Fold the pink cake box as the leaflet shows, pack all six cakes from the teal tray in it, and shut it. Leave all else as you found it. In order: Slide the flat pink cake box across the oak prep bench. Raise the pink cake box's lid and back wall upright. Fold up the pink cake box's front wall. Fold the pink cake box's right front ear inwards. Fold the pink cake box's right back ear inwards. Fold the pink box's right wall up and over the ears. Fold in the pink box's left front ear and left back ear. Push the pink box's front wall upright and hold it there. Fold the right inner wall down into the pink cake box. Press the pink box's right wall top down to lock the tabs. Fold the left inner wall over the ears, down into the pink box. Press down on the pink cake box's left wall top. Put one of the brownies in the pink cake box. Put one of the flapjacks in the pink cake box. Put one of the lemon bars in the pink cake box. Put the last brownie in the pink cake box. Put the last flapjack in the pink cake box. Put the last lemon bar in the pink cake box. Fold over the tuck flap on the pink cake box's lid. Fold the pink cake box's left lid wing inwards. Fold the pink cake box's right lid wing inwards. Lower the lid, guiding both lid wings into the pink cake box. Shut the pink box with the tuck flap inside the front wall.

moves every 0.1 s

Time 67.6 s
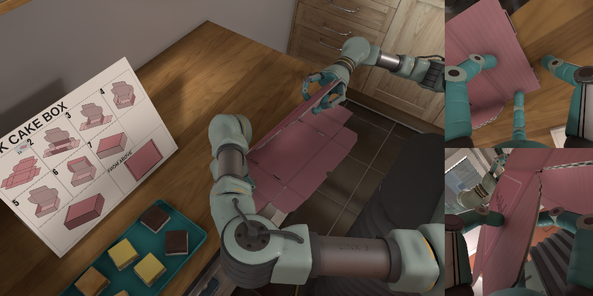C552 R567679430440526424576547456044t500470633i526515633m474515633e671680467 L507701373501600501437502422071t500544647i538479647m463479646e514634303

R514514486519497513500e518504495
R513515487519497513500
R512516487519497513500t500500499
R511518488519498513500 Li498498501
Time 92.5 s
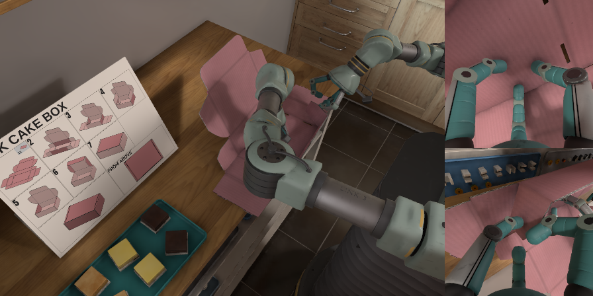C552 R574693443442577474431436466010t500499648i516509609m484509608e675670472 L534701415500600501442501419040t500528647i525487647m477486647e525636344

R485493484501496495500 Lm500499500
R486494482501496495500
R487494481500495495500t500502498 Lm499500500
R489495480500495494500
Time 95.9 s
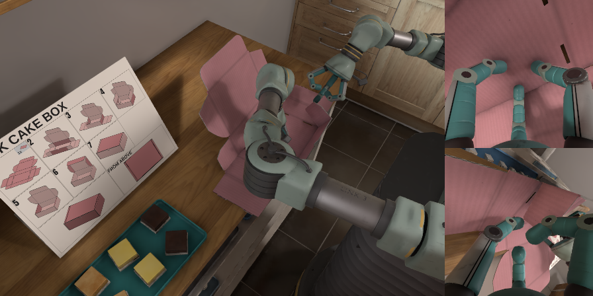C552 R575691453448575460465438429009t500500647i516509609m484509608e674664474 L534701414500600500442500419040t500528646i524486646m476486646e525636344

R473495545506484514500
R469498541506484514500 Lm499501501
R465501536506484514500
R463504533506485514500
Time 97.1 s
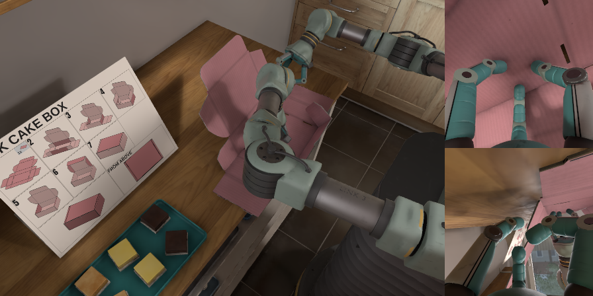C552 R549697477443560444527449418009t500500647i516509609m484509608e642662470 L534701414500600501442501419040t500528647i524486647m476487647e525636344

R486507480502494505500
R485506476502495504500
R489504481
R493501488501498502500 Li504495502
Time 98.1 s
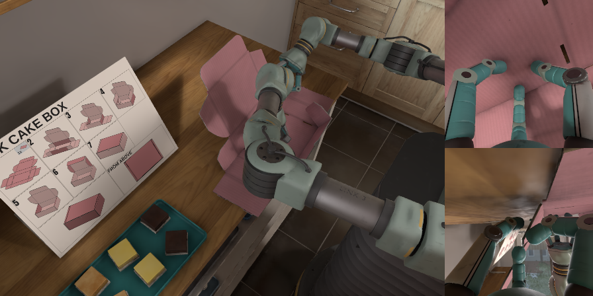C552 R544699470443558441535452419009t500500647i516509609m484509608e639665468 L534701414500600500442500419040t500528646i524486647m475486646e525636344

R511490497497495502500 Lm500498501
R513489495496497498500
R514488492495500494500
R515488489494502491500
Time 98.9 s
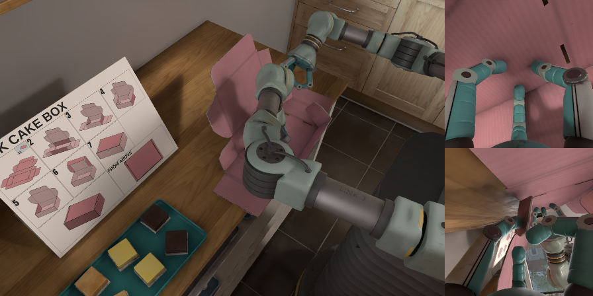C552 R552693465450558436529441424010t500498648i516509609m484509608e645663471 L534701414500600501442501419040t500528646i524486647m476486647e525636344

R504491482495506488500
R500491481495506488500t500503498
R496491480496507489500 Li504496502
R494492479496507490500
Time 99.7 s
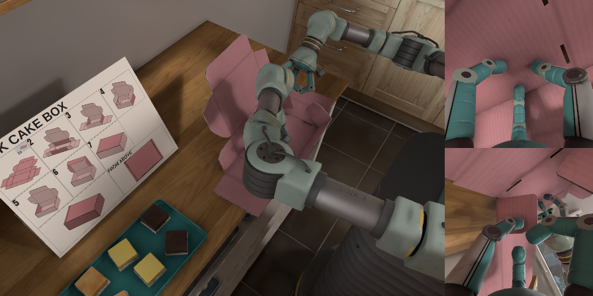C552 R551689454455564438501430428009t500500646i516509609m484509608e644662471 L534701414500600501442501419040t500528646i524486646m476486647e525636344

R485498484498507493500
R484499485499507493500 Li504496503
R483501487499507494500t500501500
R482503488499506495500
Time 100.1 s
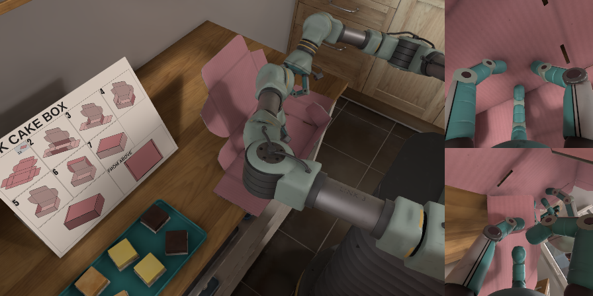C552 R546689449455566440490430430010t500501646i516509609m484509608e640662470 L534701414500600501442501418040t500528646i524486647m476486647e525636344

R485503491499505496500
R490502494t500499501
hold
Li504497502
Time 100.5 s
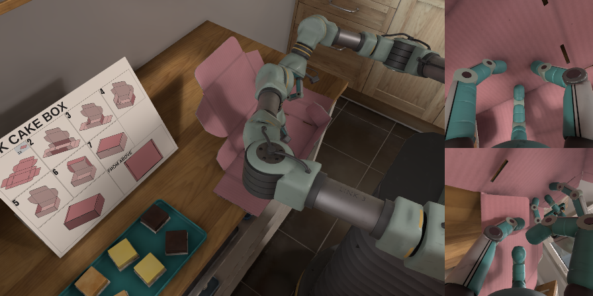C552 R543690447455567441485429431010t500502646i516509609m484509608e637662469 L534701414501600501442501419040t500528646i524486647m476486647e525636344

Rt500499501
Rt500498501
R502499499
R509496503503497502500
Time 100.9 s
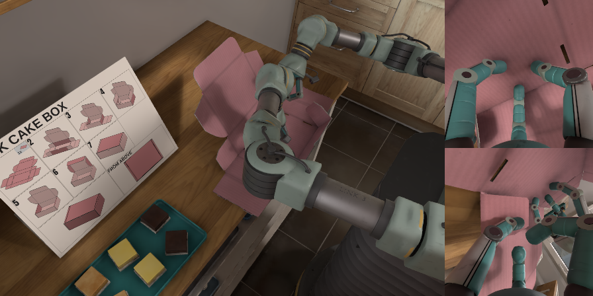C552 R542690447455567441484429431009t500500647i516509609m484509608e637662469 L534701414500600501442501418040t500528646i524486647m476486647e525636344

R517493508506495503500
R521493515510492505500
R521496519512489505500
R519500523514488506500 Lt500503501m501497500
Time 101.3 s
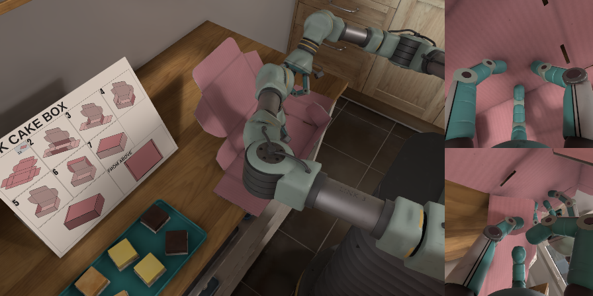C552 R548688451456570444493435424009t500500647i516509609m484509608e642660471 L534701414500600501442501418040t500528647i524486647m476486647e525636344

R517503525515486507500
R513504528516486507500
R510506529517486507500 Lm500498501
R509507533517486507500 Li504497502
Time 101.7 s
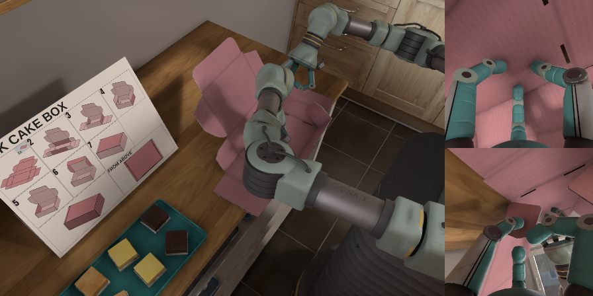C552 R553690460458576450510449414009t500500647i516509609m484509608e645656473 L534701414500600500442501419040t500528646i524486647m477485646e525636344

R510507537517485507500 Lm499499501
R511508538517485508500
R512509537517485507500
R510511530516486507500 L501508497m499499501
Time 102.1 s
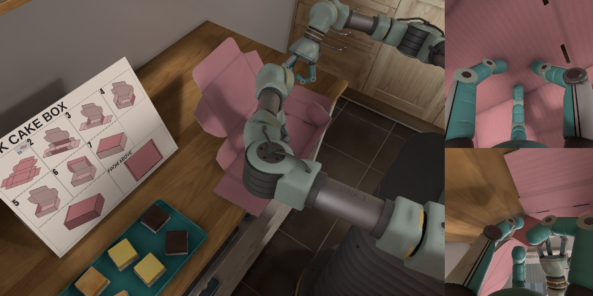C552 R556693472459581458528467410009t500500647i516509609m484509608e646652475 L534701414500600501442501419040t500528646i524486647m477485647e525636344

R508513523516487507500 L500506497m498500501
R505516515515487507500 L501504497t500502501
R505518510514488506500 L501503497
R503514505510491504500 L501502497
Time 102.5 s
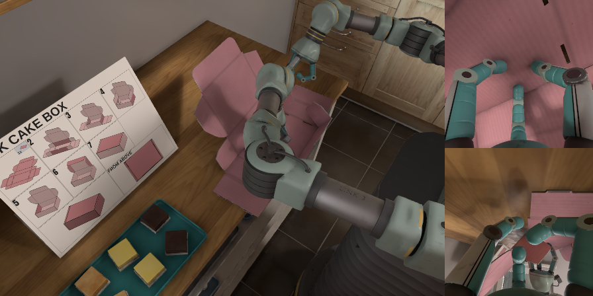C552 R558698479458584465543485411009t500500647i516509609m484509608e649653475 L534701414500600500442501419040t500528647i524486647m477485647e525636344

hold
R501502499 Lm498501500
R501500498501500501500
Lt500501501m498501500
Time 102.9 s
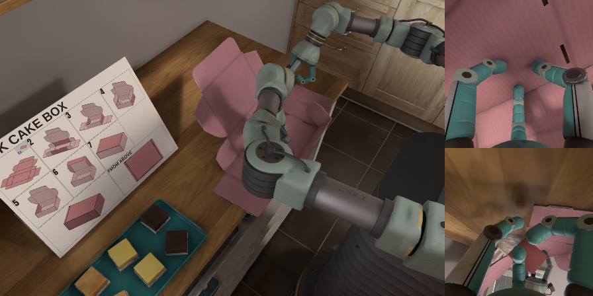C552 R558701480458585468548490413009t500500647i516509609m484509608e650654475 L534701414500600500442501419041t500528647i524485647m476486647e524636344

hold
Lm501500500
R500500498 Li504498501
R501502498
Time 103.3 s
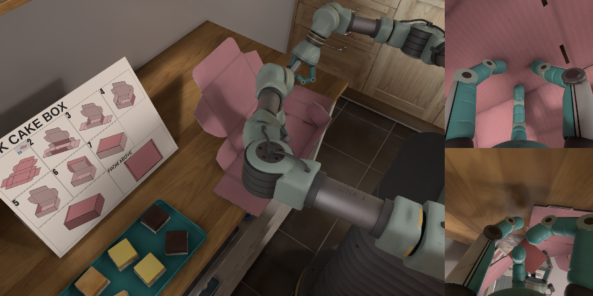C552 R558701480457585468547491412009t500500647i516509609m484509608e650654475 L534701414500600500442500419041t500528647i524485647m475486647e524635344

R501504497 Li504499501
R502505497 Lt500502500
R504505497
R506503496
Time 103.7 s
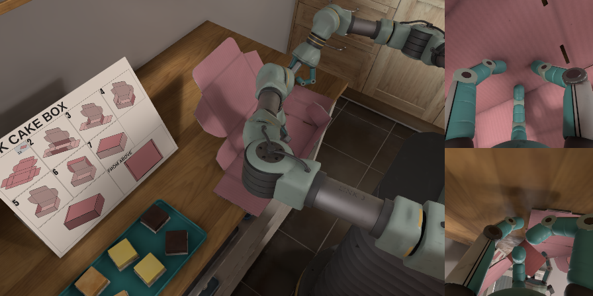C552 R559702480457584468547491412009t500500647i516509609m484509608e651655475 L534701414500600500442500419041t500528647i524485647m476486647e524635344

R509503494501500499500 Lt500501500
R511502493t500500499 Li504499501
R511502493 Li504500501
R511502492
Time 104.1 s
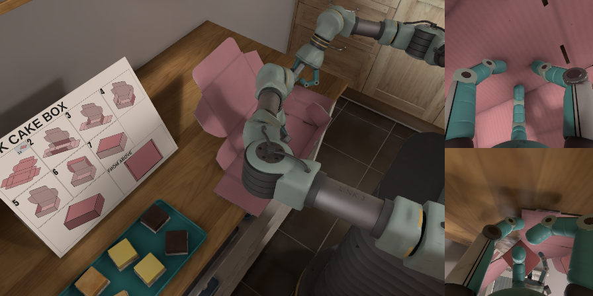C552 R562702478457585469547491412009t500501646i516509609m484509608e654655476 L534701414500600500442501419041t500529647i525486647m476486647e524636344

R511501492t500499501
R512501492
R512501493e508506499
R512502493t500499501 Lt500499500i502499501m499500500
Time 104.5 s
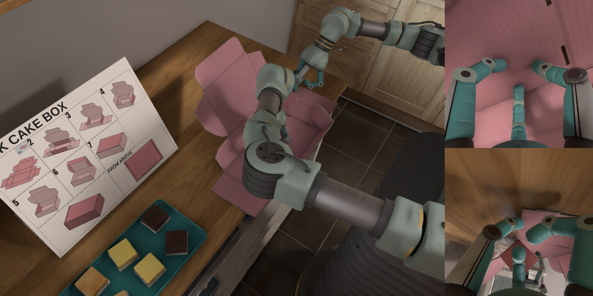C552 R565702477457585469547491412009t500500646i516509609m484509608e658656476 L534701414501600500442501419042t500529647i526487647m476486647e524636344

R510502494 Li501498501
Rt500500501 Li500498500
Li499498500
hold
Li498498500
hold
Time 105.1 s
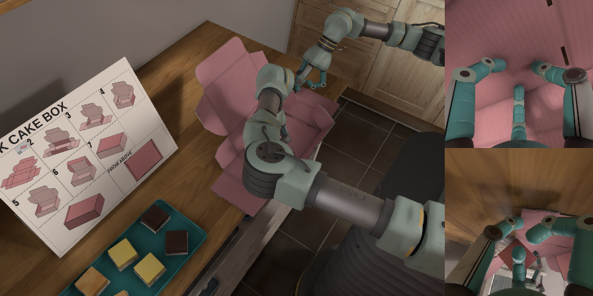C552 R567702476457585469547492412009t500499647i516509609m484509608e660657476 L534701414501600500442500419041t500528647i526486647m476486646e525635344

Li497498500
R500499499 L500503499
R499494501t500501499 L500504500i497499500
R498489502500500500500 L500506500
R498484503 L500507500
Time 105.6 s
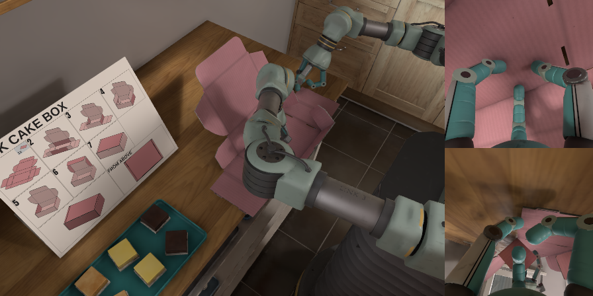C552 R567702476458585469547491412009t500500647i516509609m484509608e659656476 L534701414500600500442500418041t500528647i525485647m476486646e525635344

R499481502496502501500 L500508499
R501481502491503501500 L501508499
R504481502486505500500 L501509499
R508481503483506500500
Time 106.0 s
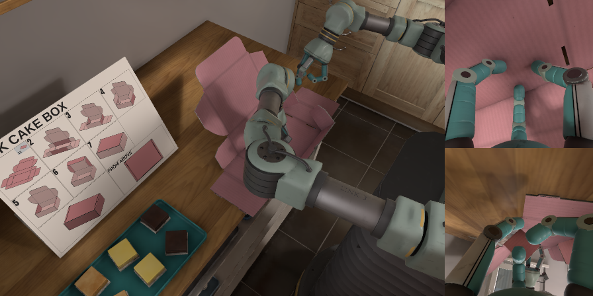C552 R567695477456582463545485412009t500500646i516509609m484509608e659654476 L534701414500600500442500418041t500529647i525486646m476486646e525635345

R512480503481507501500 Lt500499500
R517480504480507501500 Li497499501m500499501
R522480503479507501500
R526479503479507501500 Li498500500m501500500
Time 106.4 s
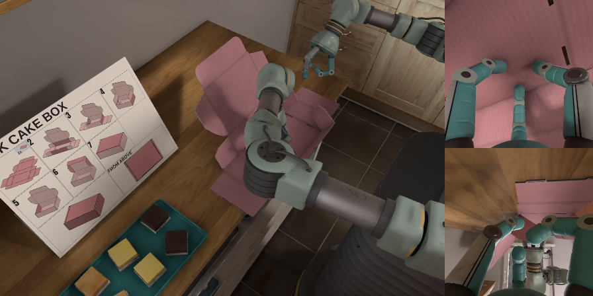C552 R572689478452572450538466414009t500500646i516509609m484509608e663654477 L534701414500600500442500419041t500529647i525486646m476487646e525635345

R528479502480507501500 Lt500495499i494503499m505502499
R531478501480507501500 Li493504498m507503498
R535477499480507500500 Li494503498m506503498
R536477498481506500500 Lt500495499
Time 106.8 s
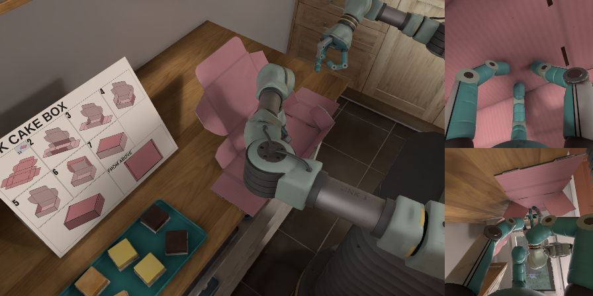C552 R580683478448561441532450420009t500500646i516509609m484509608e672654477 L534702414500600500442500418034t500528646i521488645m480489645e525635345

R528483498486505500500 Lt500497500i501500500m499500500
R516489498 Lt500501501i505497502m494496502
Lt500501502
L501507500t500501502i505497502
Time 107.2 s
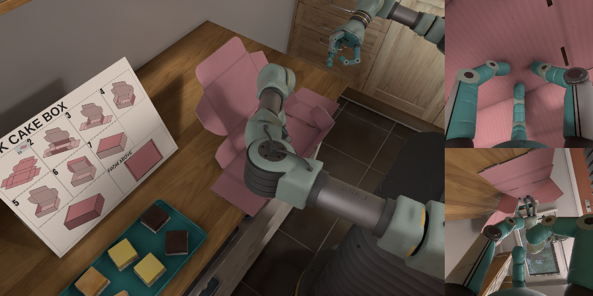C552 R588677478445552435528439426009t500500646i516509609m484509608e678654477 L534702414499600499442499418034t500528646i520488645m479488645e525635345

Lt500501502i505497502m495497502
Li505497502
Rt500495502i501500504m499501504 Li505497502m496498502
Rt500476507i509505520m492505521 Li505497502
Rt500448508i529517537m471517537 Lm496497502
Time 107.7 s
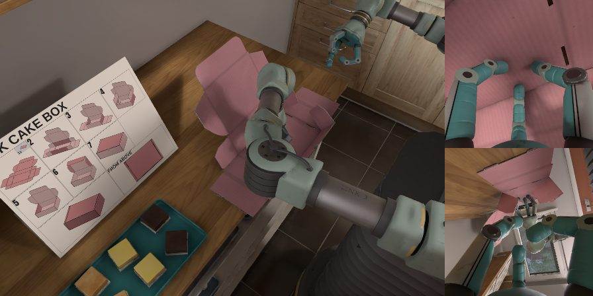C552 R588677478445552435528438427015t500494649i518510615m482510614e679654477 L534701414500600499442499418038t500528647i523487646m477487646e525635345

Rt500430500i543525534m457525534 Li505496502
Ri546527518m454527518 Lm495497502
Rt500467492 Li506496502
Rt500485494m485509498
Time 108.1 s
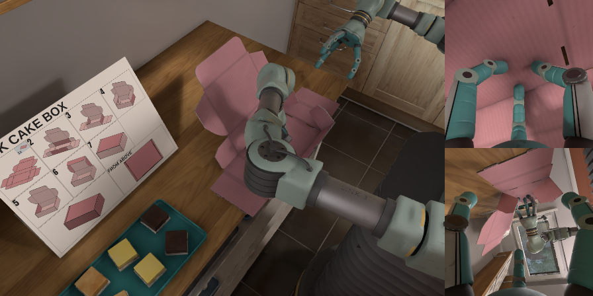C552 R588677478445552435528438427127t500428651i562536649m438536648e678654477 L534701414500600500442499418038t500528647i523487646m477487646e525635345

Rt500492497i505503499
Lm495497502
R505500494496501500500t500509500i493496500m507496500 Li506496502m494496502
R515501484490503501500t500514500i489494500m511494500
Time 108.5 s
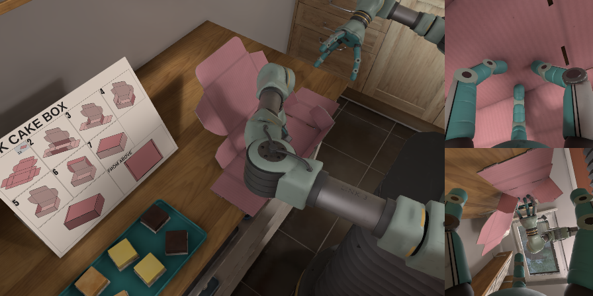C552 R588677478445552435528438427142t500418647i571541647m430541646e679654477 L534701414500600500442500418039t500528647i524486646m477487646e525635345

R524503475485505501500m510494500
R529504469481507501500t500508499i492495499m509494499
R529506468480507501500t500505500i491495500m510494500
R527508468479508501500t500505500i491494500m510494500 Lm494496502
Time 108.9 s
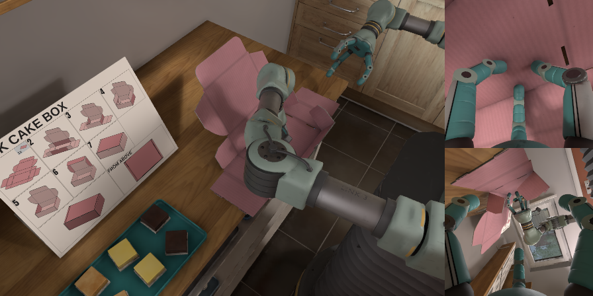C552 R595678471440541431525427436117t500433647i558534647m443533647e692658474 L534701414500600500442500418040t500528647i524486646m476486647e525635345

R525510470479507501500t500505500i490494500m511494500
R524510472479507501500t500507500i491494500m509495500
R522511475480507501500t500507500i497498500m504497500
R519512477480508500500t500508500i496498500m503498500 Lt500499500
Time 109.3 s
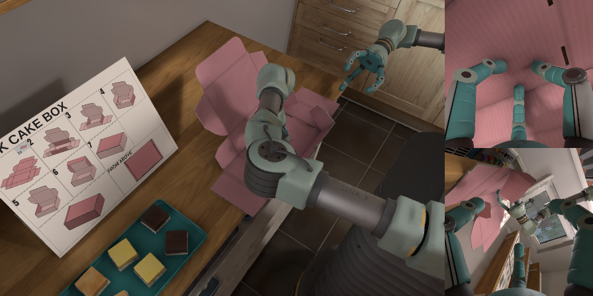C552 R604682460433522429521413455094t500441647i547527647m455526647e705658469 L534701414500600500442500418040t500528647i524486646m476486647e525635345

R516513479480508500500t500508500i497498500 Lt500499500
R513514481479508501500t500502500i491495499m509495499 Lt500500499
R510516483479507501500i498499500m501500500 Lt500500499
R507517486479507501500t500502500i496498500m503498500 Lt500499500m494496502
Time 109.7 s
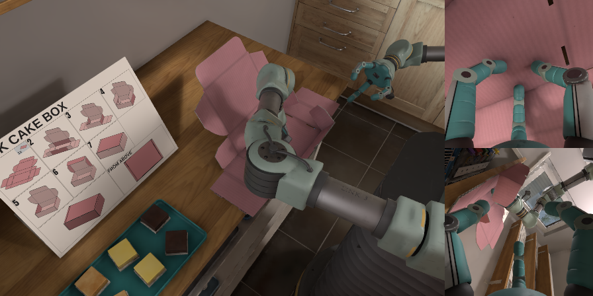C552 R609686454427505432518405474082t500447647i541524646m460523646e711659465 L534701414500600500442500418040t500528646i525486646m476486646e525636345

R503520488480507501500i502502500m497502500 Lt500500501
R501525490480507501500i502501500
R499534492480507501500 Lm493496502
R498543493479508501500
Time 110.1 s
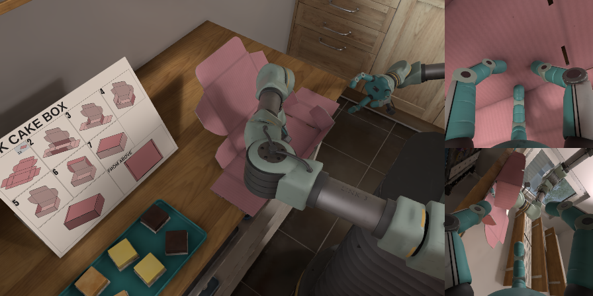C552 R610692451423492437517402492083t500449647i543525647m458525646e712667462 L534701414500600500442500418040t500528646i525486646m476486646e525636345

R497550494479508501500
R497551495480508501500
R495544495482507500500
R493531494485505500500
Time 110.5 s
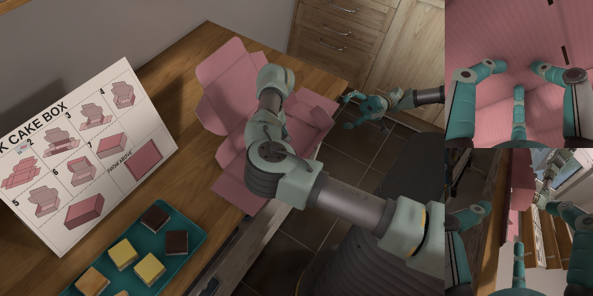C552 R609709450417476449519403515084t500449647i543525647m457525646e709683454 L534701414500600500442500418041t500528646i525486646m476486646e525636345

R489518494490504500500 Li504496503
R485510493
R482506493498501500500
R479503492 Lm495497502
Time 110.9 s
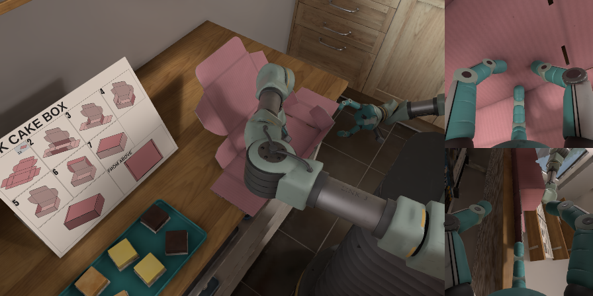C552 R605714448416472454519405523084t500449647i543525647m457525646e705689451 L534701414500600500442500418041t500528647i525486647m474485647e525636345

R481501494 Li504496502
hold
R494499498 Lm496498502
hold
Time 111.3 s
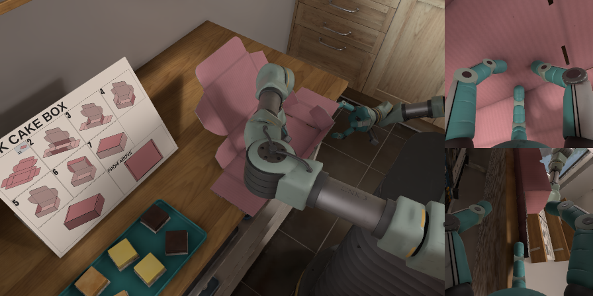C552 R600714447416472454519405523084t500449647i543525647m457525646e703691451 L534701414500600500442501418041t500528647i525486647m474485647e525636345

Lm497498502
hold
R500497499500499499500
R501489500499496498500 Lm498498501
R502480502498491496500
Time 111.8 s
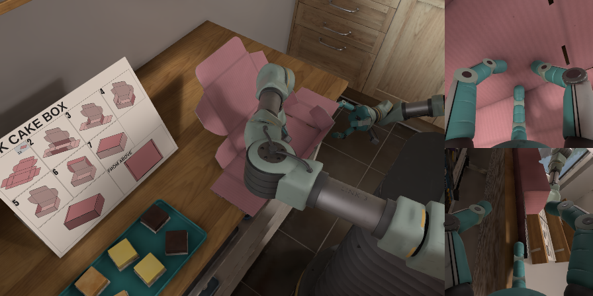C552 R600713447417472452518405524084t500449647i543525647m457525646e703691451 L534701414500600501442501418041t500528647i525486647m474485647e525636345

R502473503497488494500 Li503495502
R502470503497487493500
R502470502500488493500 Lm499499501
R501471501504489493500m499501501
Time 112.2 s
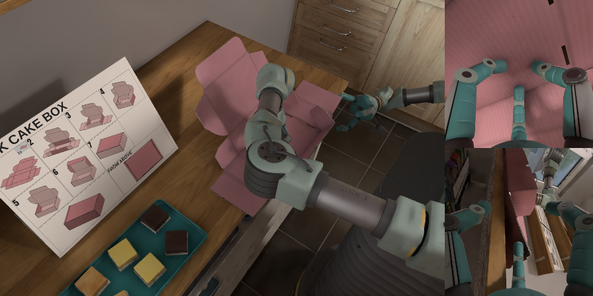C552 R601705448421476443508404528084t500449647i543525647m457524646e703683458 L534701414500600500442501418041t500528647i525486647m474485647e525636345

R499473500510491493500
R498474499514493493500
R496475497516494494500m499503501 Li503495501m500499501
R494476496516495495500m499503500
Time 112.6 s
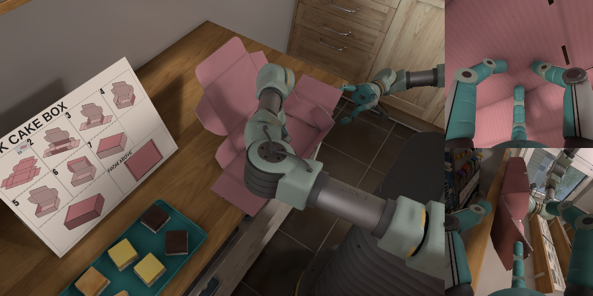C552 R600697447426492433498401514084t500449647i543525647m456524647e704673463 L534701414500600500442500418041t500528647i525486647m474485647e525636345

R491477495513495496500
R487477495511495496500m500503500
R484478495509495497500 Lm501499501
R482480496509496498500 Lt500500499i502495502
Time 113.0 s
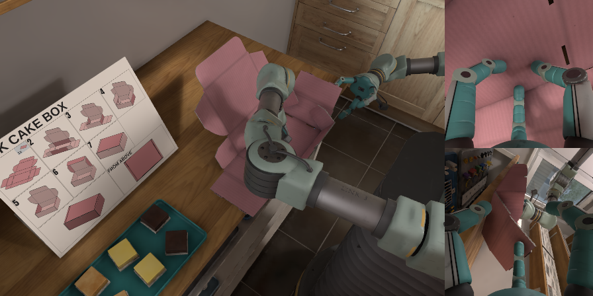C552 R596690446430503429494400501084t500449647i543525647m457525647e702667467 L534701414500600500442500418042t500528647i525486647m475485647e525636345

R480483497507496499500 Lm501500501
R479486500505496499500m499502500
R477488503503496500500
R476490505502496500500 Lt500500501i501495502
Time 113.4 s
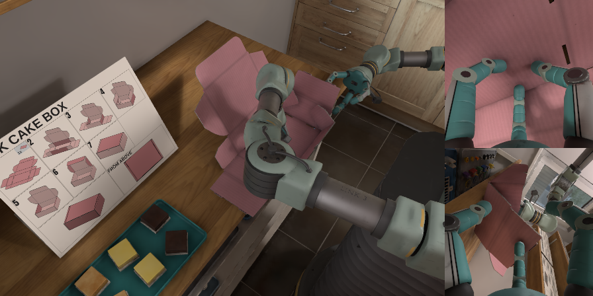C552 R590686446433508426493400496084t500449647i543525647m457526647e696666469 L534701415500600501442501419041t500528646i526486647m475486647e525636344

R475491505502496500500 Li500495502
R474491504502496500500 Lm501499501
R474492503502496500500
R474492502502497499500 Li500494501m501499500
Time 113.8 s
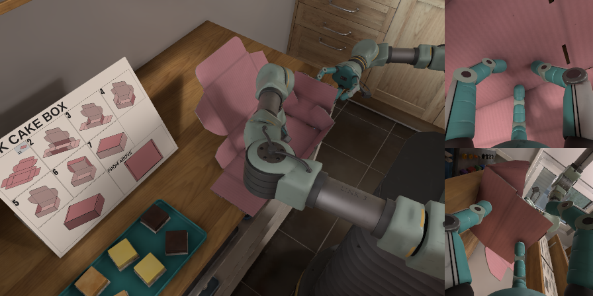C552 R583684448436509424494400494084t500449647i543525647m457526647e687668471 L534701415500600501442501419041t500528647i525486647m475486647e525636344

R474491501502497499500m498500499
R474490500502497498500 Li499494501
R474491499503497498500
R475492499503497498500m500499500
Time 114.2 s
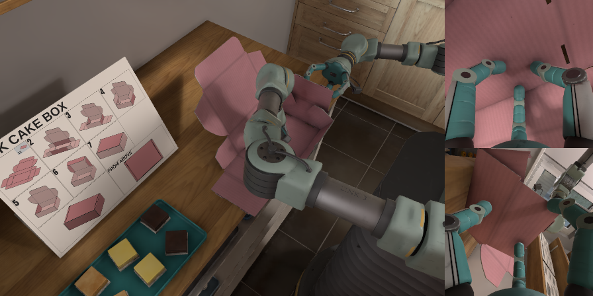C552 R574681448439512421492401491087t500449647i547524647m455526646e678668472 L534701415500600501442501419041t500527646i524484646m474486647e525636344

R482495498i496501500 Lm502499500
Ri495502500 Li501497501m503499500
Ri491501500 Lt500502501i501498502m504499500
Ri489500500
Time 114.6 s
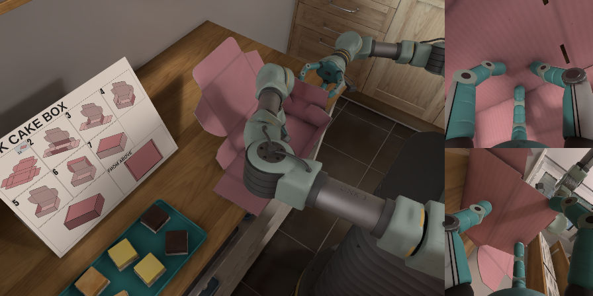C552 R571681447441514421492401489088t500450647i550524647m456525646e672668473 L534701415500600501442501419040t500527646i522483646m474486647e525636344

Ri489501500 Lt500503501i502499502
Ri488501500 Li503500502m503499500
Ri487502499 Li504500502
Lt500503501i505500502
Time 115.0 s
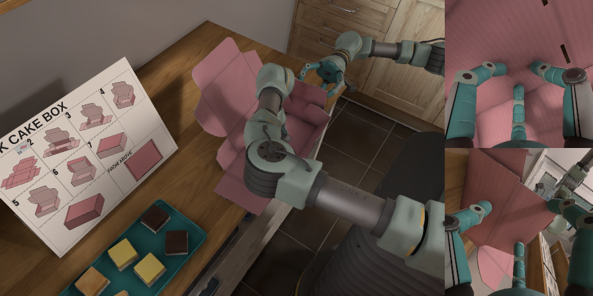C552 R571681448441514421492401489086t500450647i546525646m456525646e672668473 L534701415500600501442501419038t500527646i521483646m477486647e525636345

R499498499i488502499
Lt500504501i506501502
R499498500500499500500i489502500 Li507501502
R500499503500494500500 Li508502502m501499500
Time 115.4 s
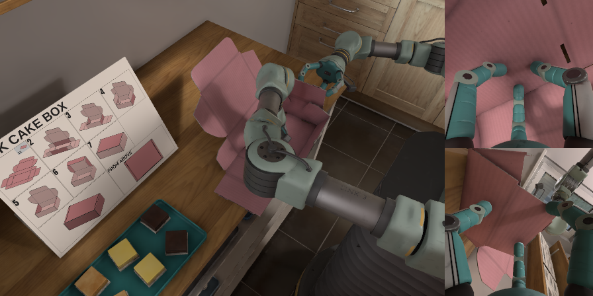C552 R571681448441514420492401489085t500450647i543525646m456525646e672668473 L534701415500600501442501418038t500527646i521483646m477486647e525636345

R501499506500488500500
R500499507499486499500 Lt500504501i509502502
R497498508499486499500i492501499 Li510503502m500499500
R491498508i493500499 Li511503502
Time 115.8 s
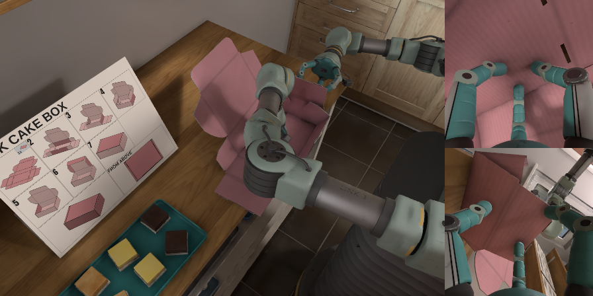C552 R571681450454513412493401488081t500450647i535527646m456525646e664666473 L534701415500600501442501418038t500527646i522485646m477486646e525636345

R486498507500496500500i503498500m500500501 Lt500504502i511503503
R485498504501500500500i508498501m500500501
R487497500502502499500 Li510502503m499499501
R489497495504504498500i505500500 Lt500505502i510502502
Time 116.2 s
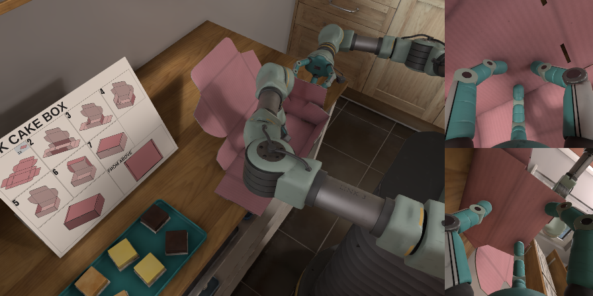C552 R566681452455514412493401488083t500449647i542525647m457525647e656665473 L534701415500600501442501418039t500527646i524486646m477486646e525636345

R490497489505505497500
R489496483506506497500
R489495481505506497500 Li509501502
R491496485504505498500 Lm498500501
